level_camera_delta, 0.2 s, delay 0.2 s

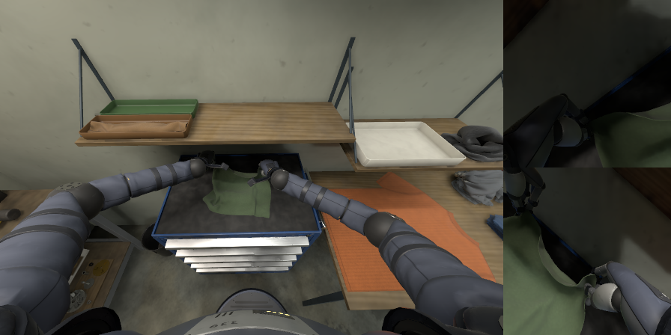R 57 627 504, -6 96 27, -20 -28 94, 0, tips 19 64 116, 24 73 126, 4 43 123, -13 47 121, -28 49 109. L -189 616 556, 0 96 29, 1 29 -96, 0, tips 11 -43 125, 20 -50 126, 5 -52 126, -13 -47 122, -27 -49 109. Base. Head 0 49. Camera 1645, 0 75 66, 100 0 0

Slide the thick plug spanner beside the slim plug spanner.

R501504504500500500500t499503497i499490498m501499499r500500500l500500500 L500504504499500500500t507475489i500515494m500508496l500500500 B500500500 E500500
